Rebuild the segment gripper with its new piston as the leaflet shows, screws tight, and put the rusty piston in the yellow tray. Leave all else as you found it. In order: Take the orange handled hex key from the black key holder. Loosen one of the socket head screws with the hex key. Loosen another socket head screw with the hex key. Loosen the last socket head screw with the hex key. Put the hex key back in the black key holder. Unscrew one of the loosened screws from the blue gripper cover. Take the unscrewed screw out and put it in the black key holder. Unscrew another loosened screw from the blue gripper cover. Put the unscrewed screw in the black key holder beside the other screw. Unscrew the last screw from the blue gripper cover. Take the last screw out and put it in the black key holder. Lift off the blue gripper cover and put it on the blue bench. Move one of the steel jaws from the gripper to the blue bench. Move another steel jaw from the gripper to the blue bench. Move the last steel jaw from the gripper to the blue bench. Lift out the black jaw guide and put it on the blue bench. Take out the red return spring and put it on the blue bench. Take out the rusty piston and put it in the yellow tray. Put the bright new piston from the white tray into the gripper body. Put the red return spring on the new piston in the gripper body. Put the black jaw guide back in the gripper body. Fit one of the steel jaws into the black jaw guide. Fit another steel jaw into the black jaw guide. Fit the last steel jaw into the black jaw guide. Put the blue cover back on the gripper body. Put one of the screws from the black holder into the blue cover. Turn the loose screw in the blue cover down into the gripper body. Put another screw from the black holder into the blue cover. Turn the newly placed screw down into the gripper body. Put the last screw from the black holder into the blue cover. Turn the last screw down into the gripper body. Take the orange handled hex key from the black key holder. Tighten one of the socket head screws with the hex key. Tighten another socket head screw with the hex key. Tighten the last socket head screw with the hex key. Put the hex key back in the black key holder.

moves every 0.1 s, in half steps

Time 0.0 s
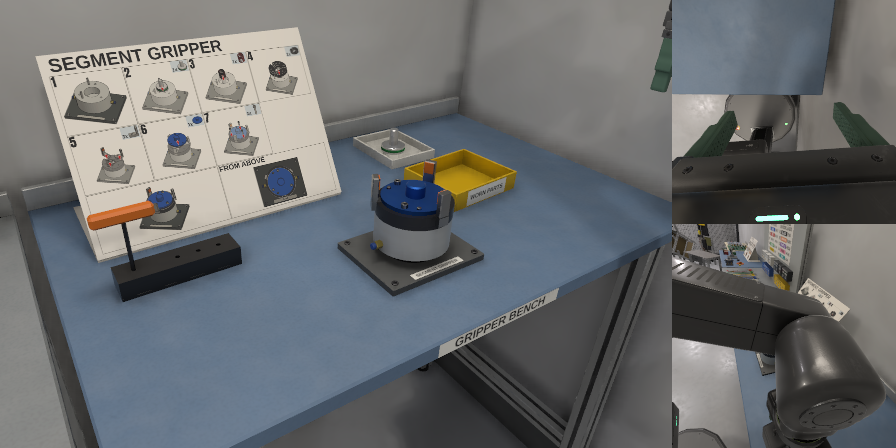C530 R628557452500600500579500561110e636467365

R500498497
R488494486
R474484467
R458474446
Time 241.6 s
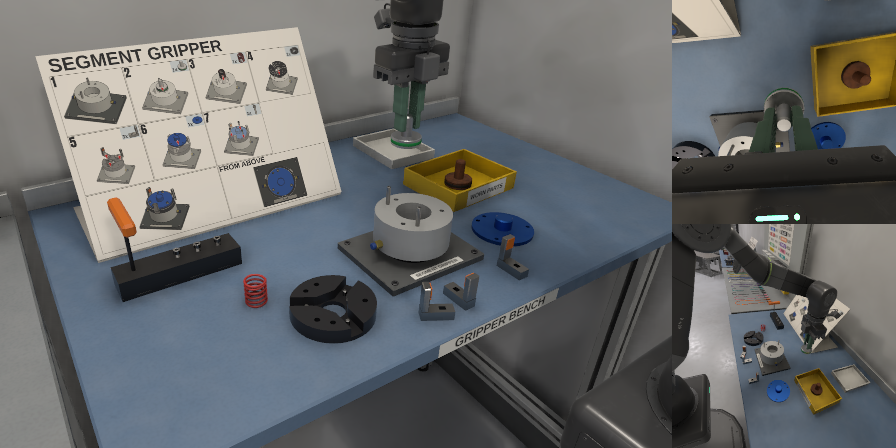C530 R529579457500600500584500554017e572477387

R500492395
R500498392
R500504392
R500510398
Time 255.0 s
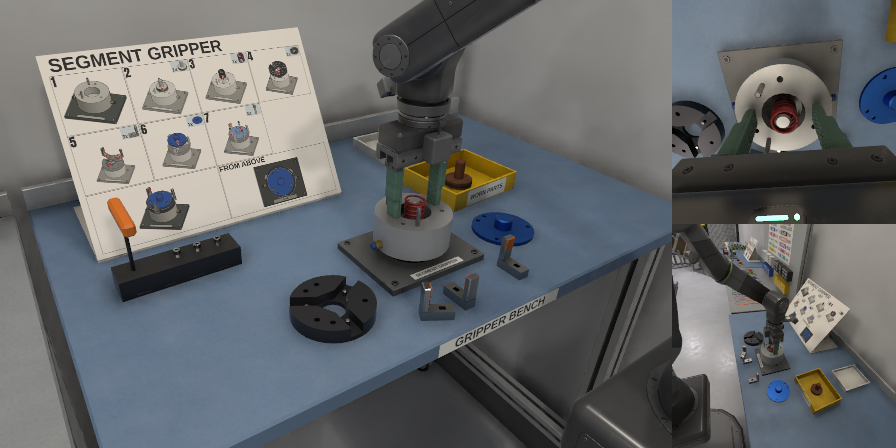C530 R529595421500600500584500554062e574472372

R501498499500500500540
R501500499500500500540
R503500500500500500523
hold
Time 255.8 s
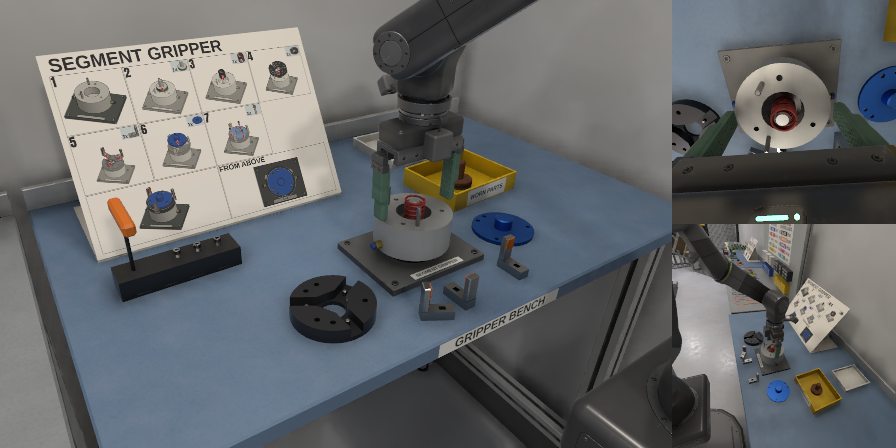C530 R529593421500600500584500554110e575471371

R497448494501492501500
R488454486500484500500
R468466467500472500500
R448480450500460500500
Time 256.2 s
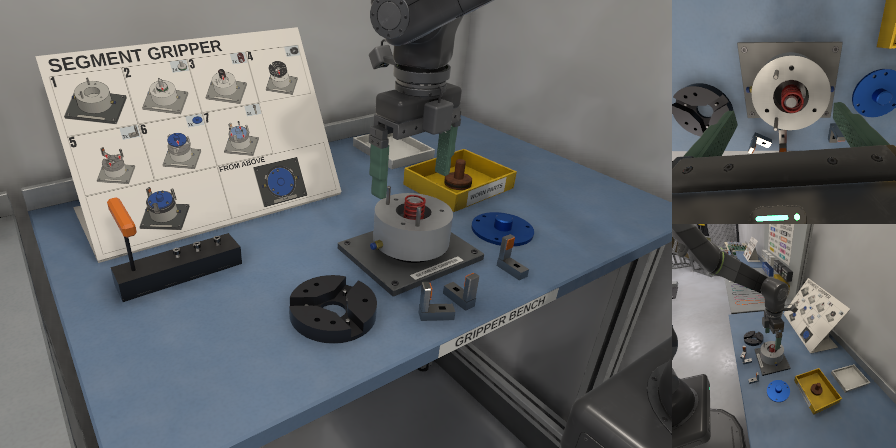C530 R526583418500600500578500563110e579469366

R433494437500452500500
R429506430500448500500
R429516427499448501500
R429524430499448501500
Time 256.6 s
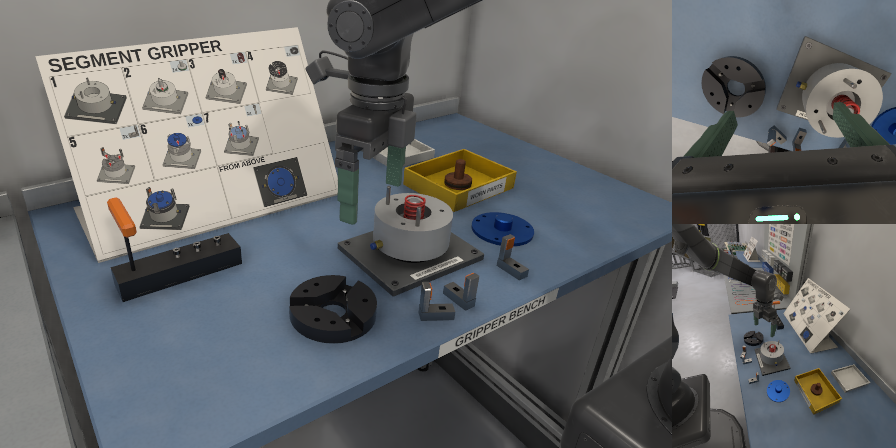C530 R511584403500600501549499587110e573470362

R429532433499446501500
R430538437499446501500
R441550446500450500500
R455560457500456500500
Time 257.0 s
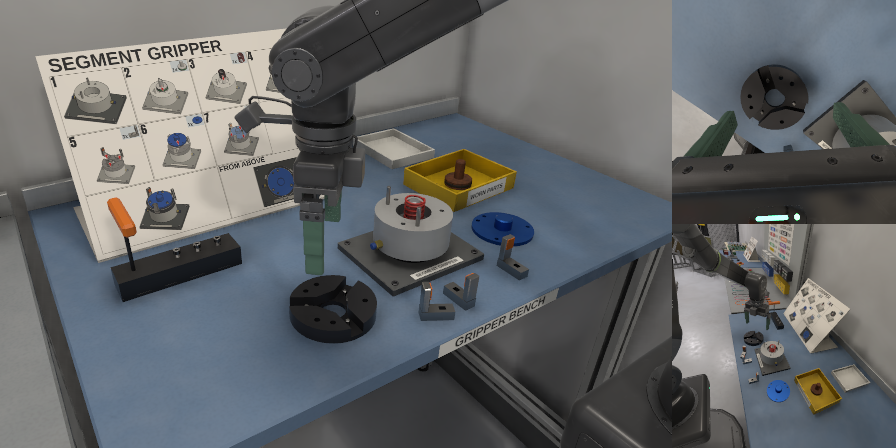C530 R497591391500600500516500599110e561475359

R474556475499470501500
R491544492499484501500
R501524499499492501500
R503508500
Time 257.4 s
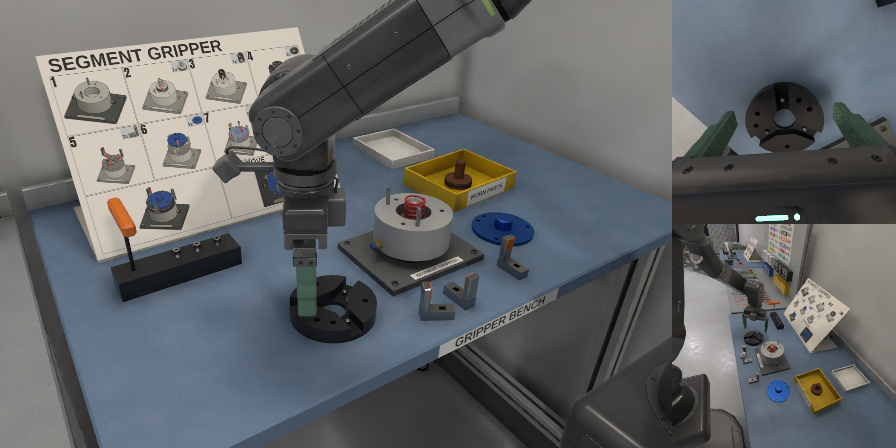C530 R492602386500600500496500600110e553479359

hold
hold
R501516499
R503534497
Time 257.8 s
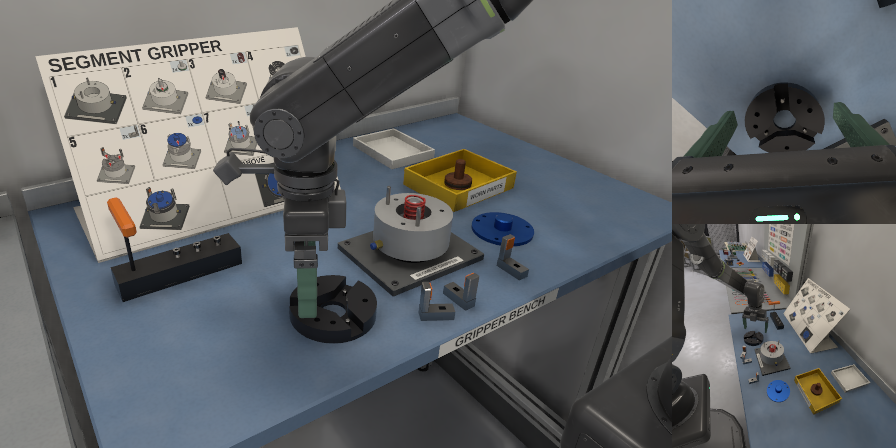C530 R492603387500600500496500600110e552480359

R506548497
R510550498
R514532500
R518512501
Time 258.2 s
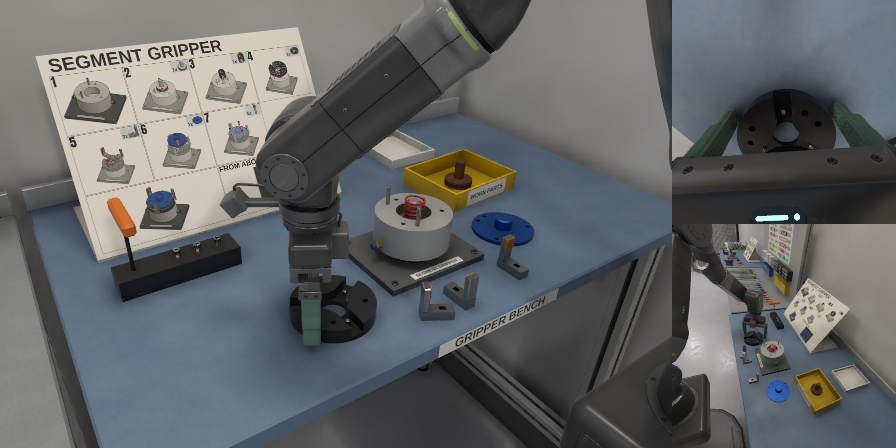C530 R494613386500600500496500600110e547483360

R514500500
hold
R503498500
hold
R503498500
hold
R503498500500500500490
R503498500500500500490
R503498500500500500490
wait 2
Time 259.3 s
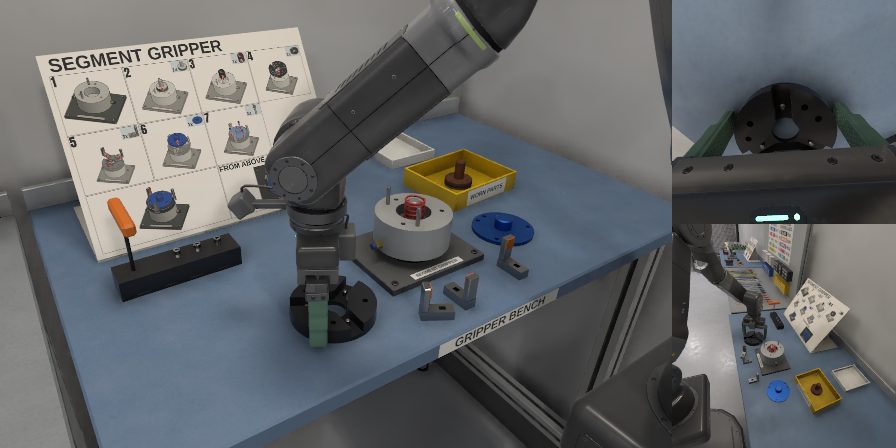C530 R495613386500600500496500600110e547483360

hold
hold
hold
R501490499
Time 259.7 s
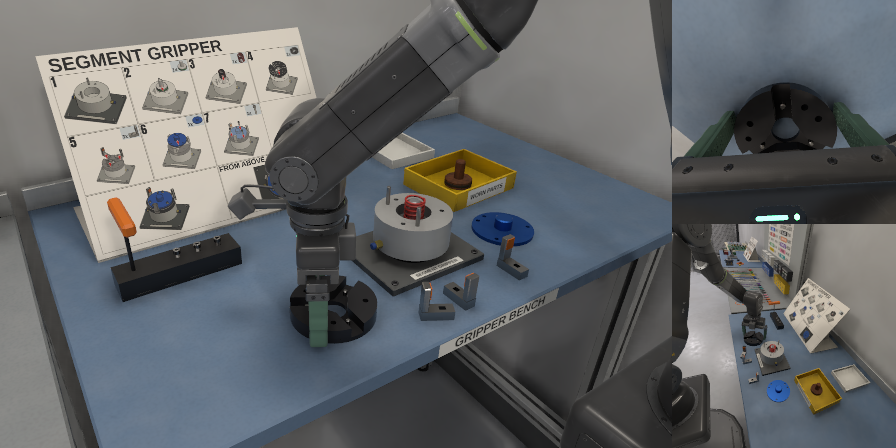C530 R495613386500600500496500600109e548483360

R501476499
R501472499
R503482500
R503490500
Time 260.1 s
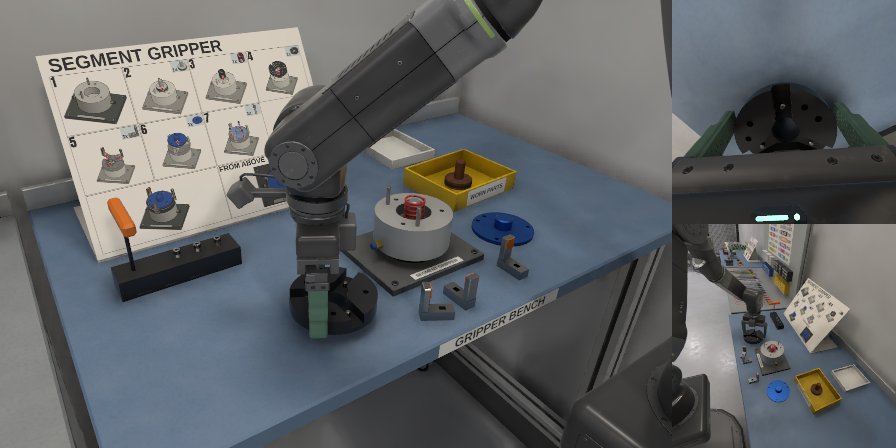C530 R495610386500600500496500600109e550481360

hold
hold
R504470501
R507440507
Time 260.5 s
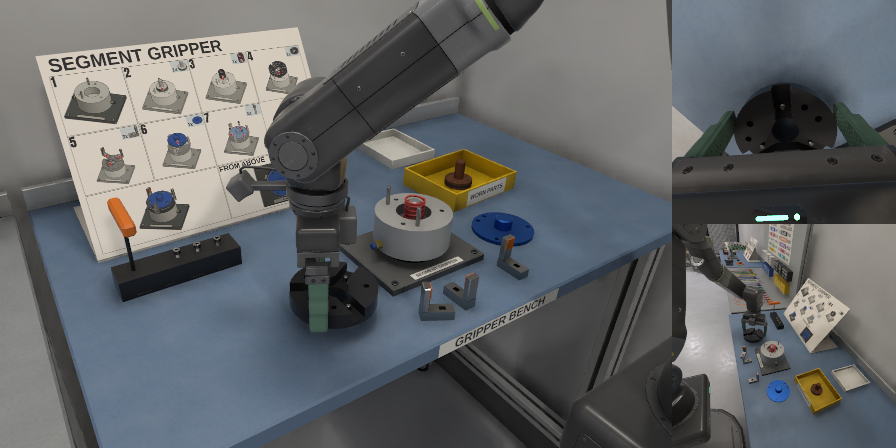C530 R495606386500600500496500600109e552480359

R520418522
R535414539
R545420554
R553432564
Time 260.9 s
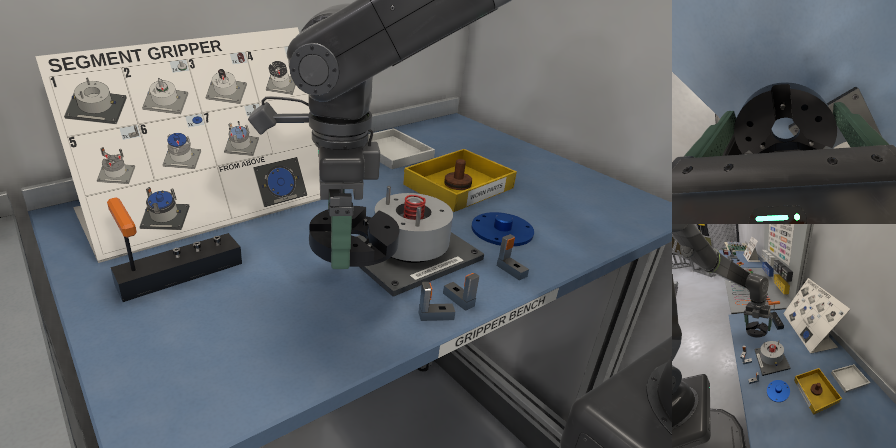C530 R501591394500600500496500600109e565473360

R560442571
R566452576
R570464577
R569478576
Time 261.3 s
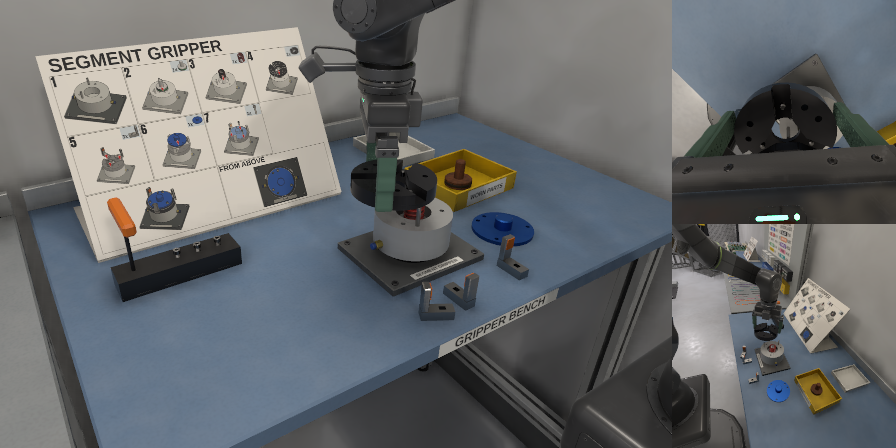C530 R516580412499600499496501600109e576470364

R558500564
R542518548
R523528525
R512528508
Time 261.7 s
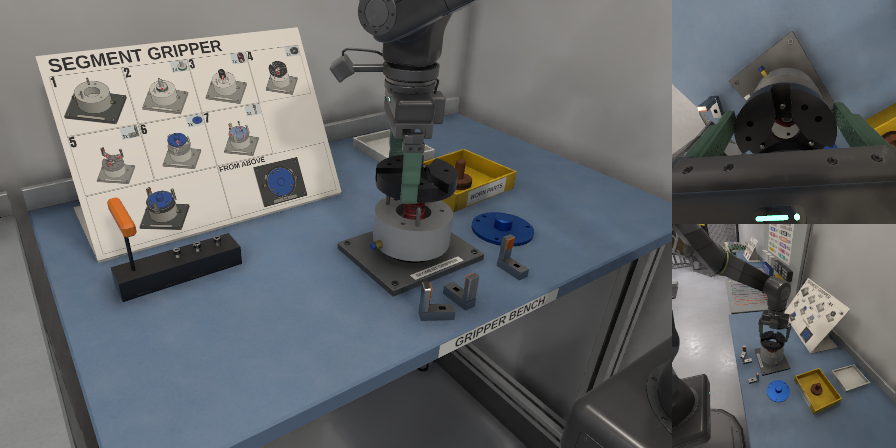C530 R524584420500600499496500600109e577470368

R503518500
hold
hold
hold
R503500500
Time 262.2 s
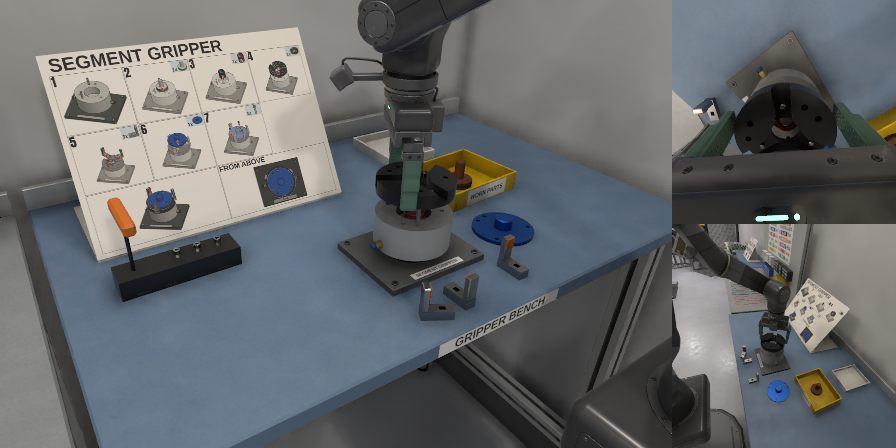C530 R524586420500600500496500600109e576471369

R504506501
R504508501
R503506500
hold
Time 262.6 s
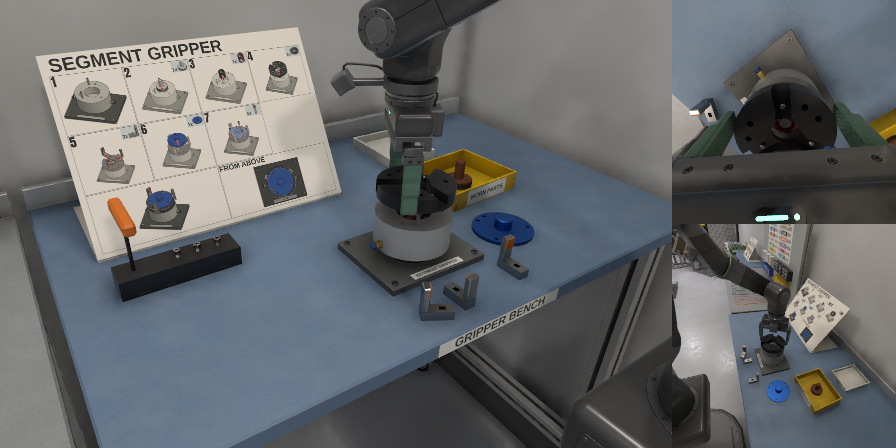C530 R524588421500600500496500600109e575471370

hold
hold
R503506497
R503516497
R503520500
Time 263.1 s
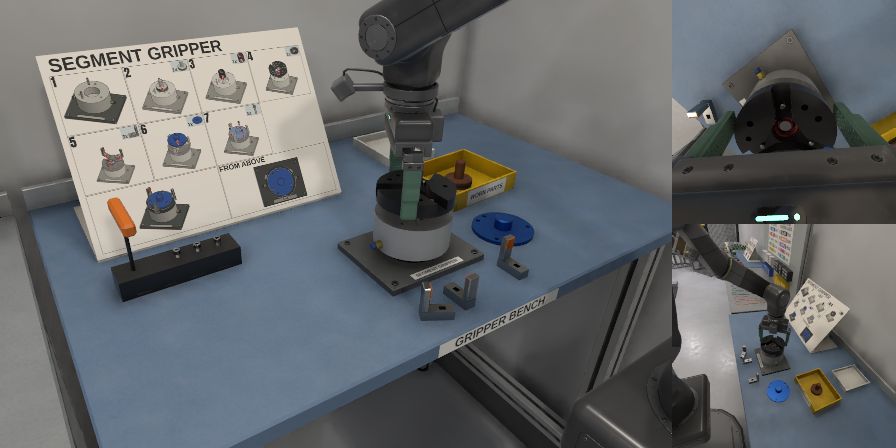C530 R524590421500600500496500600109e574472370

R503518500
R503516500
R501512499
R501506499
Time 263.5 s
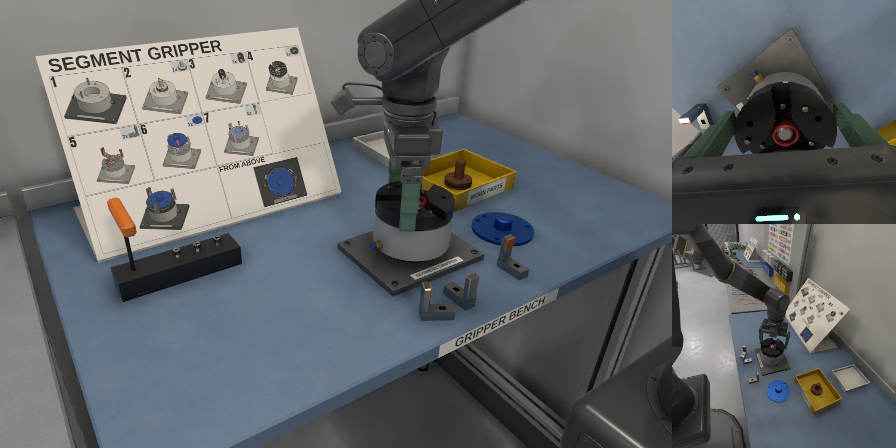C530 R524595421500600500496500600109e571473372

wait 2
R503500500500500500514
hold
R497494500
R487484499
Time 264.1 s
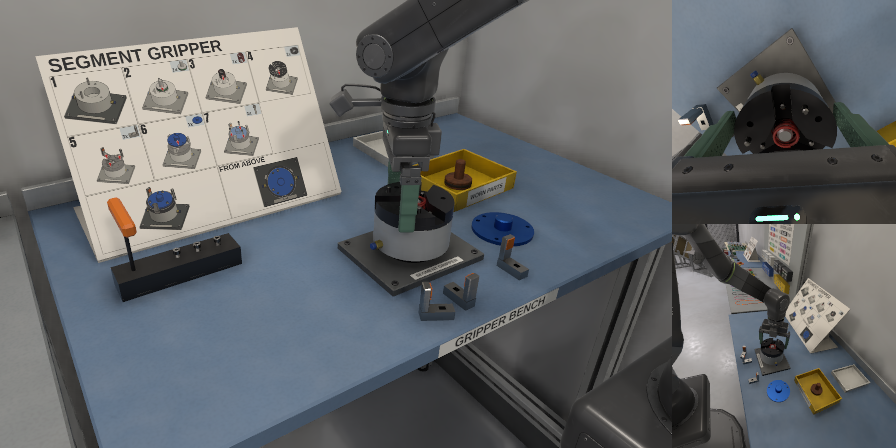C530 R524594421500600500496500600109e571473372

R484466496
R490444496501500501500
R501440482
R513452454
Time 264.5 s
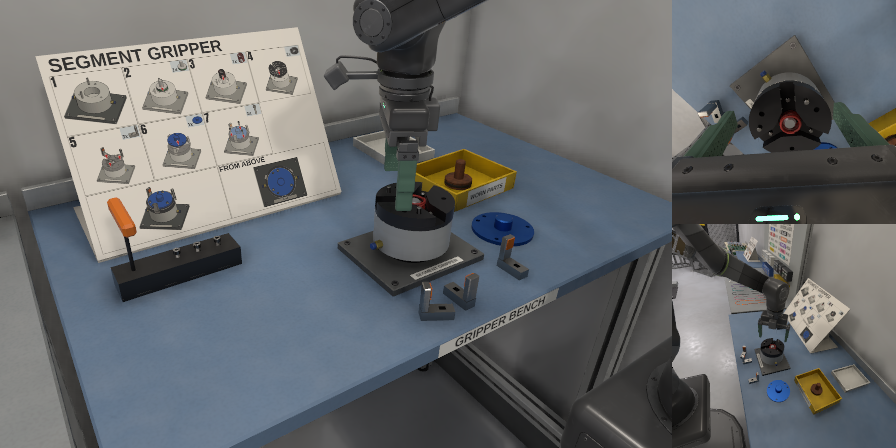C530 R522585419500600500496500600110e575471368

R518468426
R519480405
R520496398
R521514396
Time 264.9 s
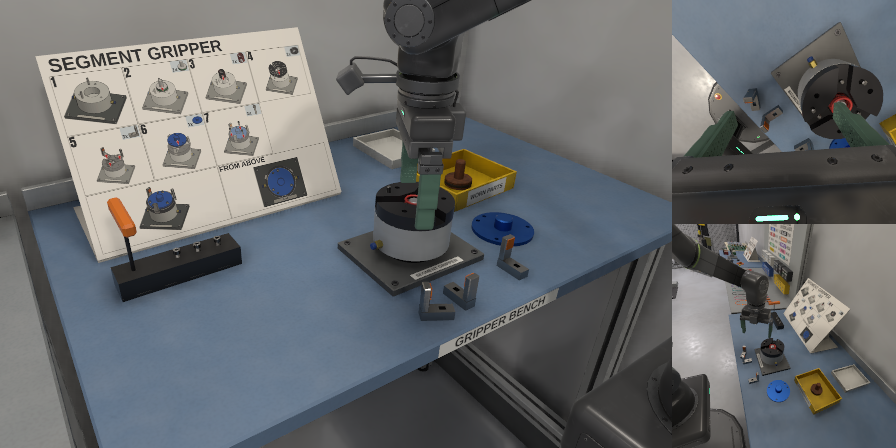C530 R526581398500600501496499600110e586467358

R520536409
R517558430
R512564459
R505558483
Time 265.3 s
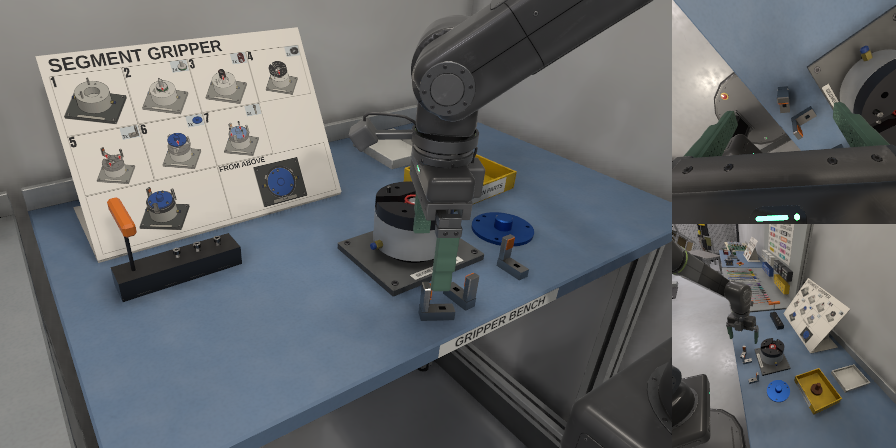C530 R529593385500600501496499600110e585466355

R503538497
R501516499
R503504500
hold
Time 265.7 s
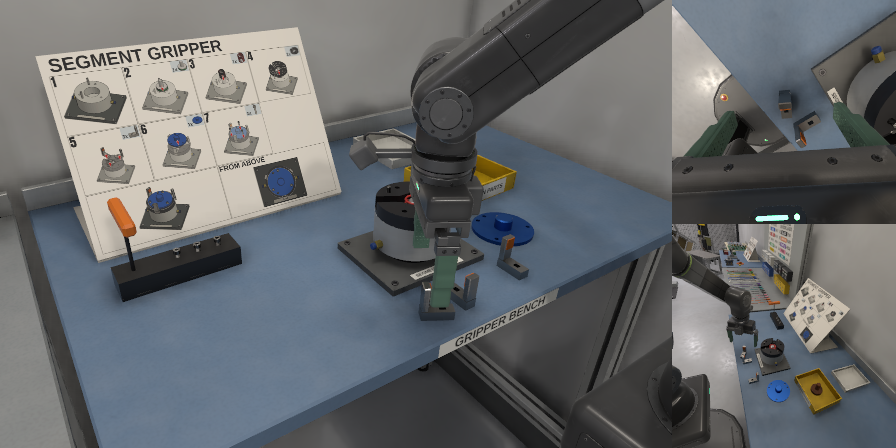C530 R529597385500600500496500600110e581467356

hold
hold
R500514500500500500460
R499532501500500500460
R499540501500498500460
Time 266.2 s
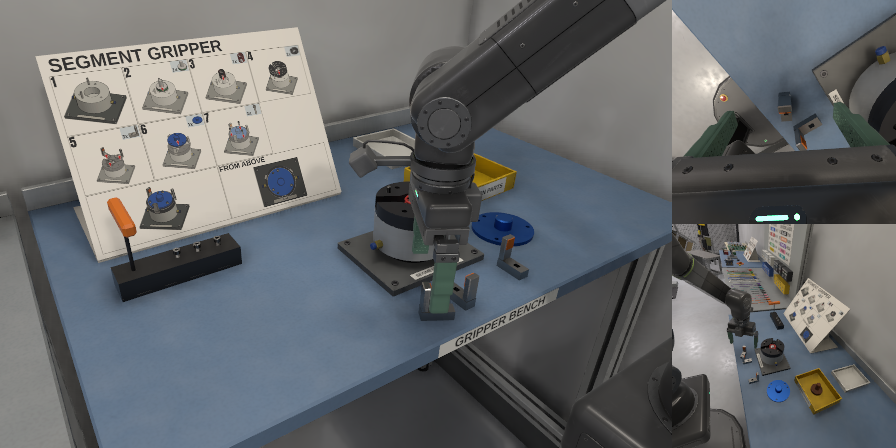C530 R529600385500600500496500600110e578468356

R501540501
R503534500500500500460
R501526499500500500460
R501514499500500500472
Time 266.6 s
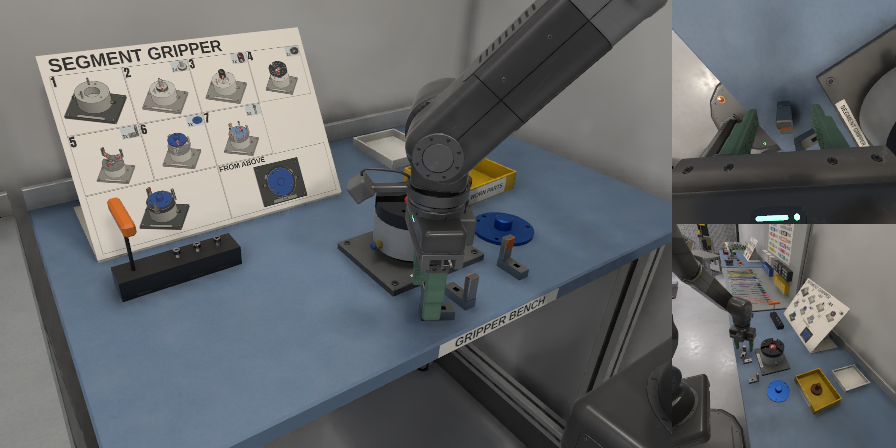C530 R529607385500600500495500600059e570471358

hold
R501498501
hold
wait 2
R501500499500500503460
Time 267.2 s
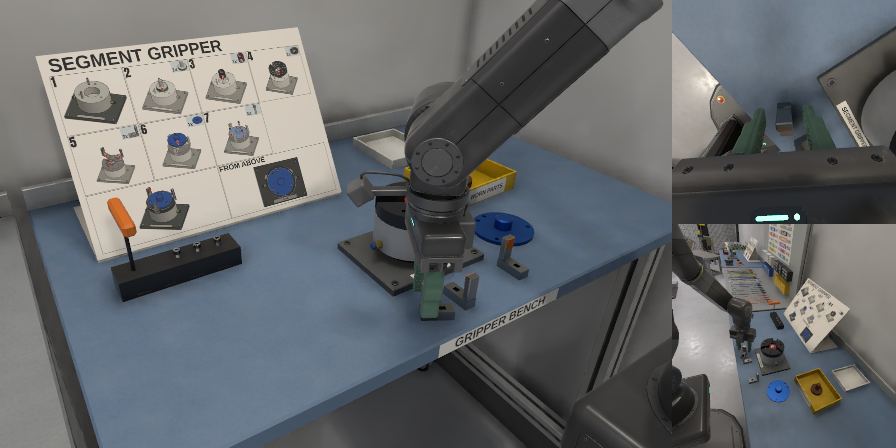C530 R529608385500600500495500600041e570471358

R501500499500500503460
R503498500500500500460
R501498501500500500466
R501500501500500500500
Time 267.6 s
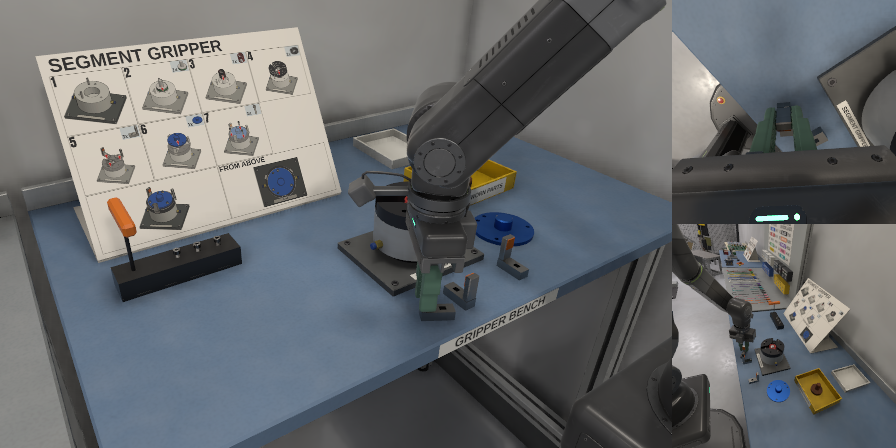C530 R529608385499600500495500600016e570471358

hold
R501488499
R501466499
R500452500
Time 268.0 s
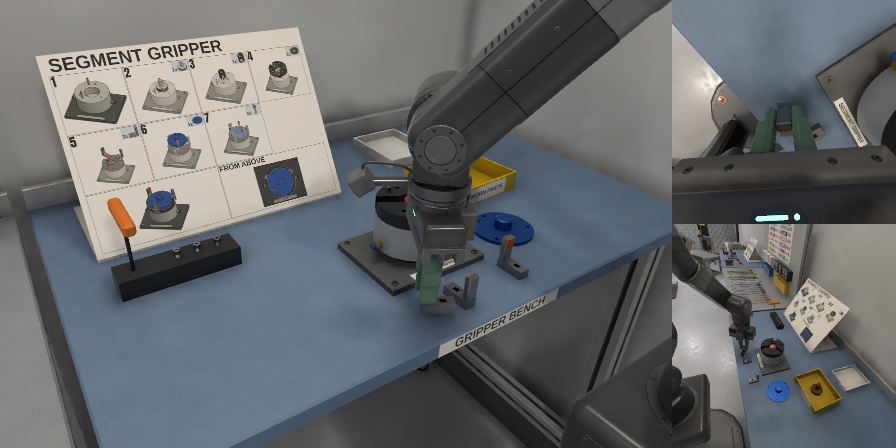C530 R529604385500600500495500600016e573470358

R503452500
R501466501
R501484501
R500496500
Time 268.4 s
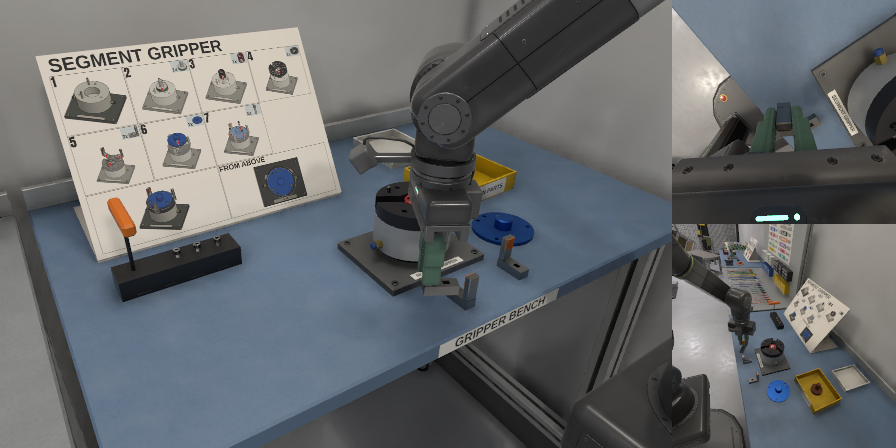C530 R529598385500600500495500600017e580468356

hold
hold
hold
R502472504
R500444511
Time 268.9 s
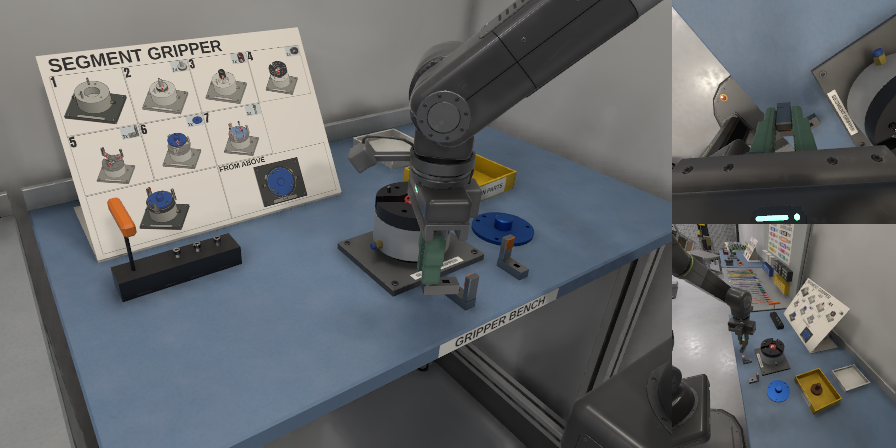C530 R529596385500600500495500600017e582467356

R494424530
R483418550500502500500
R474428571
R468446586
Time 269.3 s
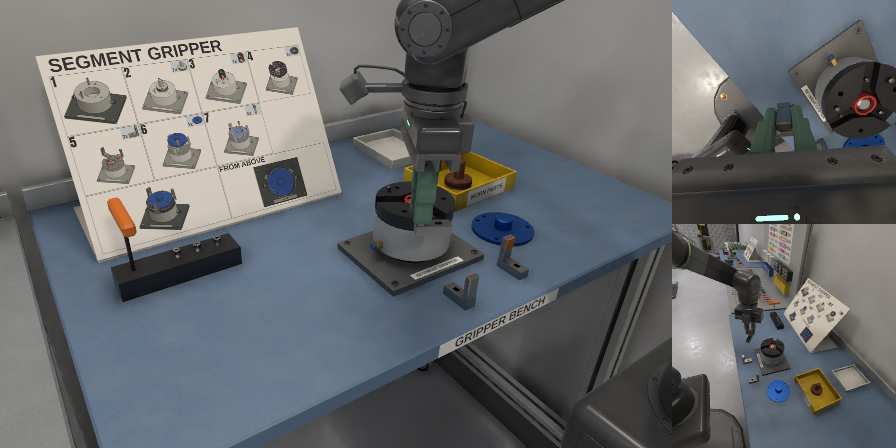C530 R525580395499600500496500600017e588466356

R463470594
R460488597501502499500
R464510587
R474524569
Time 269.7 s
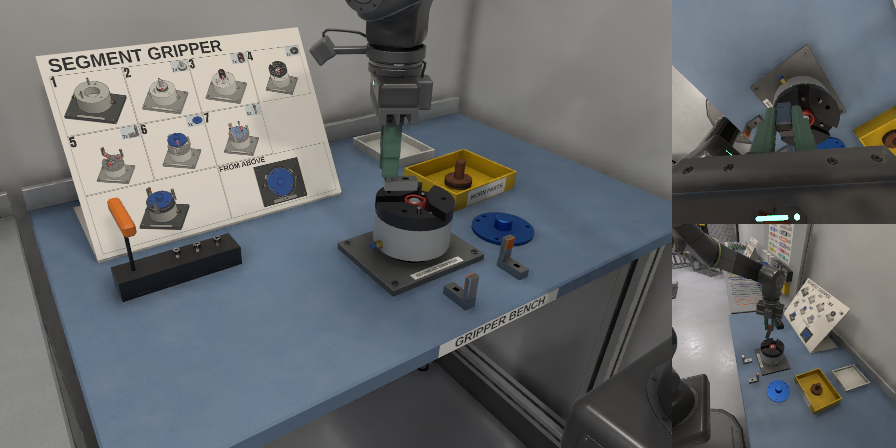C530 R517577415500600500497500600017e577470365

R485532539
R495530511
R500518500
hold
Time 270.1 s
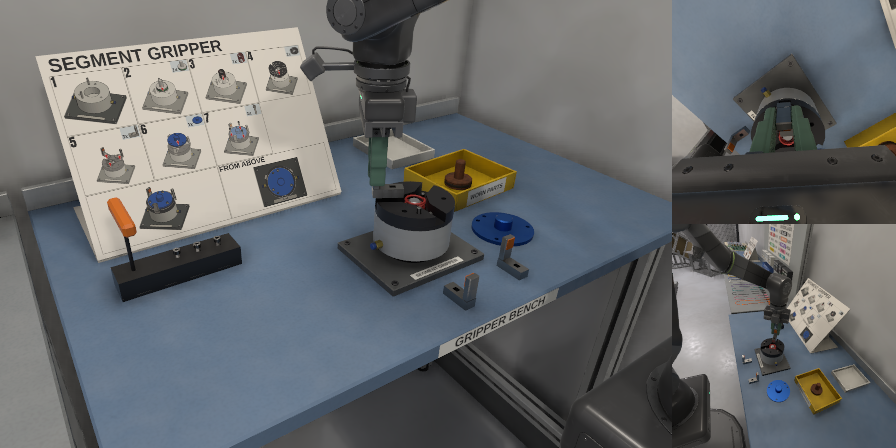C530 R515583420500600500497500600017e572472369

hold
hold
R501504499
R500508497
R501506499
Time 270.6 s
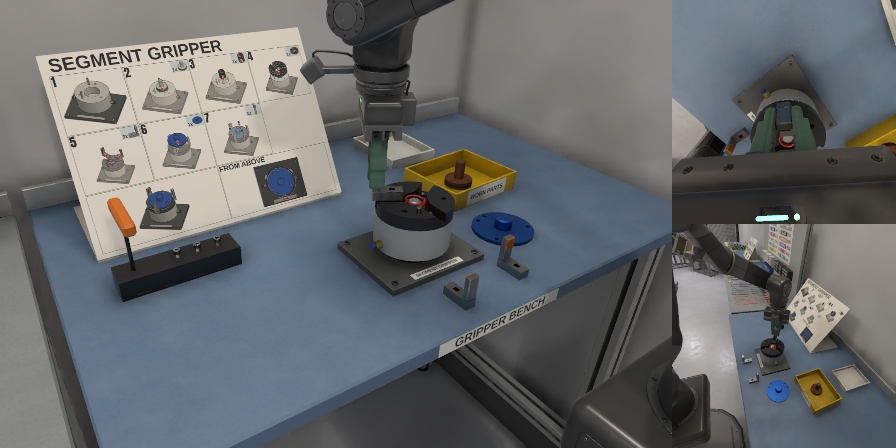C530 R515584420500600500497500600017e571472370

R501502501
hold
hold
R501502499
